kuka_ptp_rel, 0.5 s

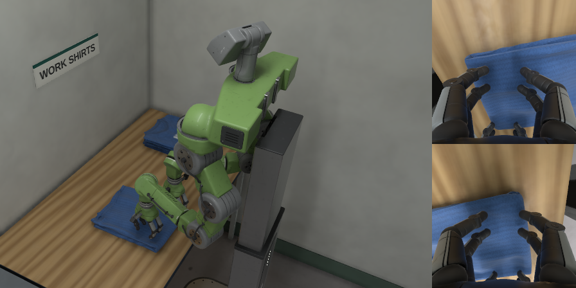R joints -33 -37 38 95 140 118 4, 288 -64 857, 0 0 -100, -98 20 0, 53, tips 18 -35 147, 18 34 147, -18 34 147, -18 -34 147. L joints -20 -39 43 92 143 116 -30, 316 106 861, 1 -3 -100, 98 -19 2, 53, tips 18 35 147, 18 -34 147, -18 -34 147, -18 34 147. Torso joints 829. Base. Camera -308 1130 2195, 27 -76 -59, -91 -40 9

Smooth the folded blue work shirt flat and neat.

R: PTP_REL {A1 -1.79, A2 1.92, A3 -0.81, A4 0.49, A5 -1.43, A6 2.38, A7 15.50}
R: GRIP(117.8)
R: SET_thumb({thumb_x 0.0, thumb_y -26.0, thumb_z 0.3})
R: SET_index({index_x 0.0, index_y 27.9, index_z 0.0})
R: SET_middle({middle_x 0.0, middle_y 28.5, middle_z 0.0})
R: SET_ring({ring_x 0.0, ring_y -28.0, ring_z 0.0})
L: PTP_REL {A1 4.50, A2 4.38, A3 3.12, A4 -5.67, A5 0.76, A6 2.38, A7 -20.66}
L: GRIP(116.3)
L: SET_thumb({thumb_x 0.0, thumb_y 26.8, thumb_z -0.2})
L: SET_index({index_x 0.0, index_y -28.2, index_z 0.0})
L: SET_middle({middle_x 0.0, middle_y -27.9, middle_z 0.0})
L: SET_ring({ring_x 0.0, ring_y 27.8, ring_z 0.0})
